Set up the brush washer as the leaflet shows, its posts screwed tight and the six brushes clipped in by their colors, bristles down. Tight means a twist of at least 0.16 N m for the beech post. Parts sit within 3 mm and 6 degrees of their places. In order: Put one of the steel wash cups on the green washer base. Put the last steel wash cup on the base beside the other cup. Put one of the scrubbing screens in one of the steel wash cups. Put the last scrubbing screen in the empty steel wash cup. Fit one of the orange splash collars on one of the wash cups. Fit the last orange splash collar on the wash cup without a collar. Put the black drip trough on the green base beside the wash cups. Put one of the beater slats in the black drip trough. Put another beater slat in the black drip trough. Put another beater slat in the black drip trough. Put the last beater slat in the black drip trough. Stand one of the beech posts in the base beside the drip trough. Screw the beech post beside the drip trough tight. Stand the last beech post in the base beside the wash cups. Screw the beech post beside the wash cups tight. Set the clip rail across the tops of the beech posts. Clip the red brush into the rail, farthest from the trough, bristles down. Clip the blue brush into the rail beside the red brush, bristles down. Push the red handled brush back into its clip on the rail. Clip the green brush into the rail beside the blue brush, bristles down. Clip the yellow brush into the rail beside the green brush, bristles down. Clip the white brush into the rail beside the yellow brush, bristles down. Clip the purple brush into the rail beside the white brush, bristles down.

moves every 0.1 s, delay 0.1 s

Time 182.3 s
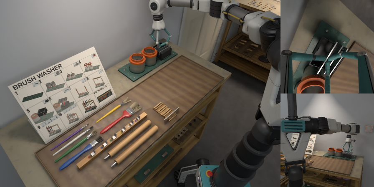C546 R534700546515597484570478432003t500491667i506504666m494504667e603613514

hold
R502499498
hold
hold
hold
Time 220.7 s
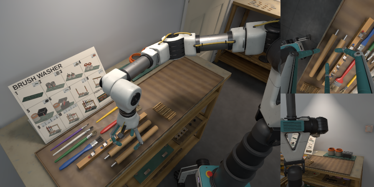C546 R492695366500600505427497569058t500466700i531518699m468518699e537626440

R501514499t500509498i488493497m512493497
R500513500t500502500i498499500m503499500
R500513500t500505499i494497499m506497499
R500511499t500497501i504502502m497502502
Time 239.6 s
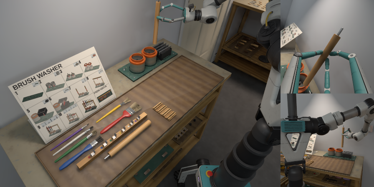C546 R528639538401507508508497600023t500476699i511509698m486508698e653566508

R536501554501516499500
R534502553501516499500
R532504551501517499500
R530509547500516499500
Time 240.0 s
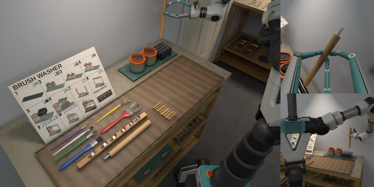C546 R539640557403508525524496597023t500476699i511509698m486508698e656564506

R524521536500512499500
R516534524500508499500
R507544512
R500547503
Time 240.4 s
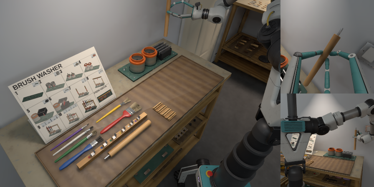C546 R547647570407510537536495593023t500476699i511509698m486508698e656567508

R498540499
R498531497
R499518498
hold
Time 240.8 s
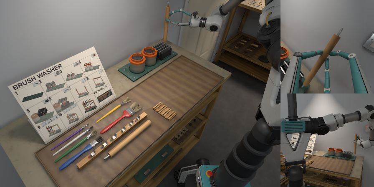C546 R546660570408510538537495593023t500476699i511509698m486508698e652577512

hold
hold
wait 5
R499498498
R499499497501500501500
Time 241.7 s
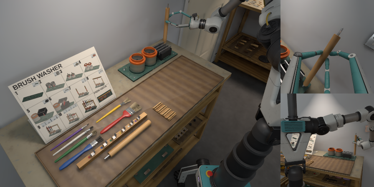C546 R546662570408510538538495593023t500476699i511509698m486508698e651578513

R498500496
R498502495
R498504496501500501500
R498504497
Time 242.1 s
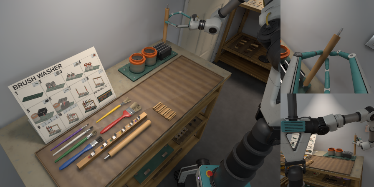C546 R545662570408509538537495593023t500476699i511509698m486508698e650579513

R499505498
R500504499
hold
hold
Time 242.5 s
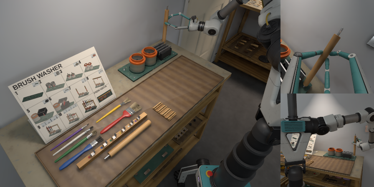C546 R545664569408508538538494593023t500476699i511509698m486508698e649581514

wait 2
R500499499
R501500499
hold
R502501498
R502501497
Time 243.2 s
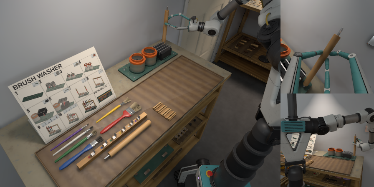C546 R545665569408508538538494593023t500476699i511509698m486508698e649582514

R501502497
R501502498
hold
R501501499
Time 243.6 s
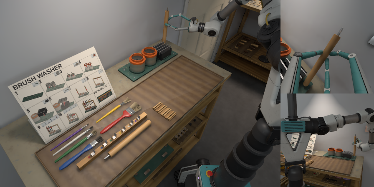C546 R545666569408508538537494593023t500476699i511509698m486508698e648582514

R500501499
R500502498
R500502498
R500502498
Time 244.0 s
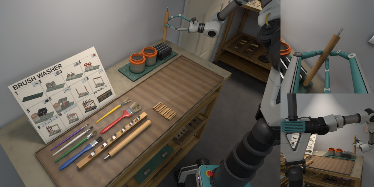C546 R545667569408508538538494593023t500476699i511509698m486508698e648583515

hold
R500501499
R500501499
R500502499
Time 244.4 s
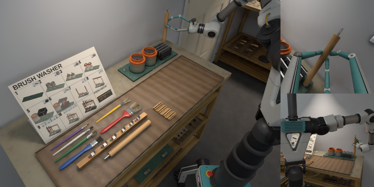C546 R545668569408508538537494593023t500476699i511509698m486508698e647583515

R500498498
hold
hold
hold
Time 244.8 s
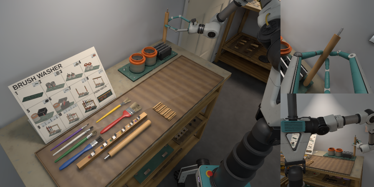C546 R545668569408508538538494592023t500477699i511509698m486508698e647584515

hold
hold
R499498499
hold
R499499499
hold
R499500499
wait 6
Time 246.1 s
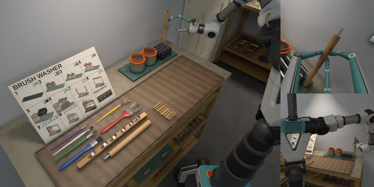C546 R545668569408508538538494593024t500476699i512509698m486509698e647584515

hold
R500499499t500508498i500495499m501496499
Rt500501500i500499500m500499500
Rt500499500i501500500m499500500
Rt500498500i502500500m498501500
Rt500498500i503501500m497501500
Rt500498500i503501500m497501500
Rt500492500i513506501m490505501
Rt500487500i519508501m485508501
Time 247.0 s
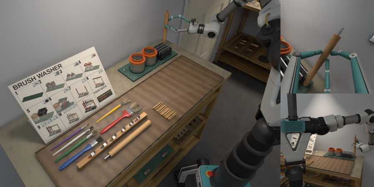C546 R545669569408508538537494593031t500473699i514511698m483510698e647584515

Rt500483500i520509501m482510501
Rt500483501i517509501m483510501
Rt500489500i512506500m488507500
Rt500496500i507504500m493504500
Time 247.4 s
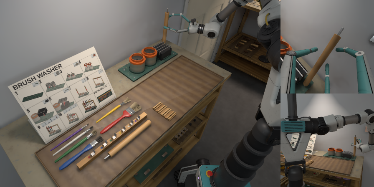C546 R545668569408508538538494593078t500452700i538522699m462522700e647584515

hold
hold
R500497499500501499500
R499495499499502498500
R499492498497504496500
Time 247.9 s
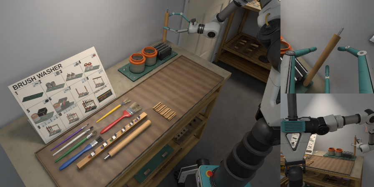C546 R545668569408508538538494592086t500450699i543525699m458524699e647584515

R499491498496505495500
R499490498496506494500
R499489498496506493500
R499489498496506493500
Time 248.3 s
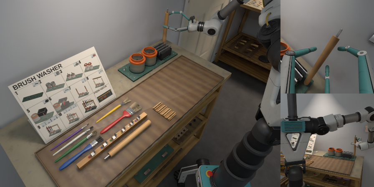C546 R545666570411515543543496590086t500450699i543525699m458524699e650580513

R499489498496506494500
R499489498496505494500
R499489497496505494500
R499489498496506494500
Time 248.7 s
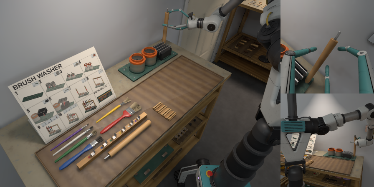C546 R545664570415523548548496588086t500450699i543525699m458524699e653574511

R499489497496506493500
R499489497495506492500
R499488498494505491500
R499488498493505491500
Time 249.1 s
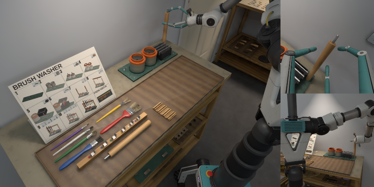C546 R545661569421532552554496584086t500450699i543525699m458524699e655569509

R499488498493505491500
R498488498493505490500
R498488497493505490500
R498488497492505490500
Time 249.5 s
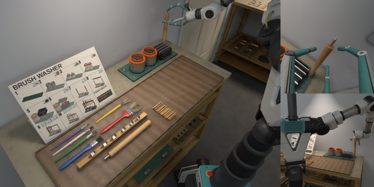C546 R545659569428544553558497581086t500450699i543525699m458525699e655562506

R498489497492505490500
R498489498492505490500
R498489499493505489500
R498489499492505489500
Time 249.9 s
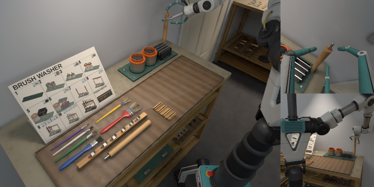C546 R546656569436557553562497578086t500450699i543525699m458525699e651553502

R497488499492504488500
R496489499490501487500
R496489500489498486500
R496490501488496485500
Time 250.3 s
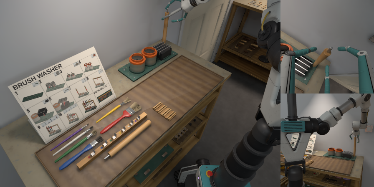C546 R545654569447569549564495577086t500450699i543525699m458525699e644545498

R497490502488494484500
R497491501488494484500
R497491501488493484500e484513512
R497492501488494484500
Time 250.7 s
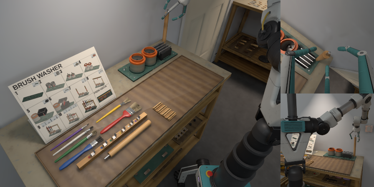C546 R545652569458583536559495581086t500450699i543525699m458525699e644547500

R497493501487495484500
R496495500487498483500
R495496499488500483500
R495497498488502483500
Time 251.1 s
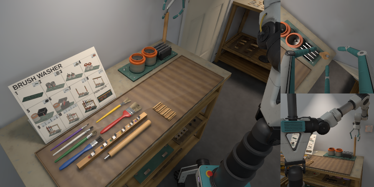C546 R545651569473594522554496584086t500450699i543525699m458525699e636549502

R495497498488502483500
R495498498488503483500
R495499499489502483500
R495499499490502485500
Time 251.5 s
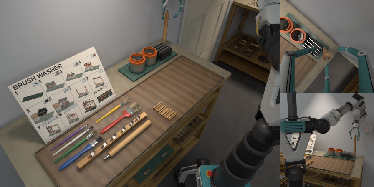C546 R544650568492599509555497583086t500450699i543525699m458525699e620552504

R496499498492502489500
R499499497495501493500
hold
hold
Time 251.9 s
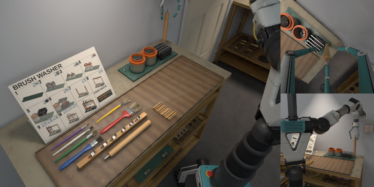C546 R543650567504600501556497583086t500450699i543525699m458525699e607558505

R501498498
hold
hold
hold
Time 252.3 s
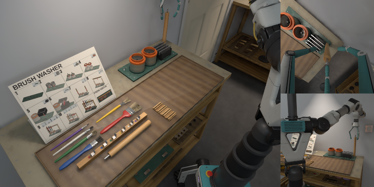C546 R543650567505600501556497583086t500450699i543525699m458525699e606558505

hold
R502498498
R503498497
hold
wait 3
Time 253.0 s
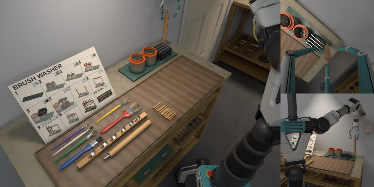C546 R544650567505600501556497583086t500450699i543525699m458525699e606558505

R503499498t500503500i498498500m502499500
R504499497t500508500i493496500m507496500
Rt500512500i490494500m510494500
R504498497t500512500i490494500m510494500
Rt500512500i490494500m510494500
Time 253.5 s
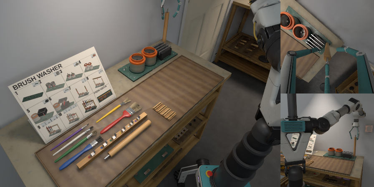C546 R544650567505600501556497583071t500458700i537521699m464521700e607558505

Rt500512500i490494500m510494500
Rt500511500i490494500m510494500
Rt500504499i496498499m505497499
Rt500508498i490495498m510494497
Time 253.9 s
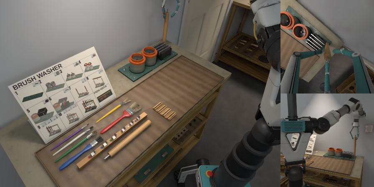C546 R545650567505600501556497583041t500474700i524514699m476514700e607557505

Rt500501500i498499500m502499500
Rt500503500i497498500m503498500
Rt500497502i503501502m497502502
Rt500499501i502501501
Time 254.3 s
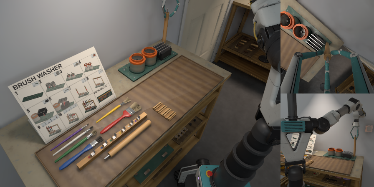C546 R545650567505600501556497583032t500477700i520511699m481511699e607557505

hold
R501498499
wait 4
Rt500506500i495498500m505497500
hold
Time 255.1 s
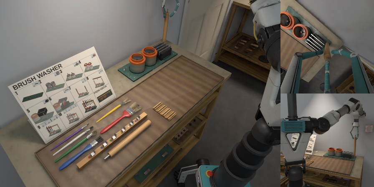C546 R544650567505600501556497583033t500477700i521512700m480511700e607558505

Rt500506500i496498500m505497500
Rt500501500i496497500m505497500
Ri496497500m501500500
Rt500503499i499499499m502499499
Rt500508497i494496497m507496497
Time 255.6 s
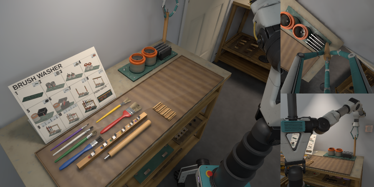C546 R544650567505600501556497583022t500482700i516509700m485509700e607558505

Rt500511497i490494496m511493496
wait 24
R502498498500504500500
R502498498500510500500
R502498498500516500500
R502498498500519500500
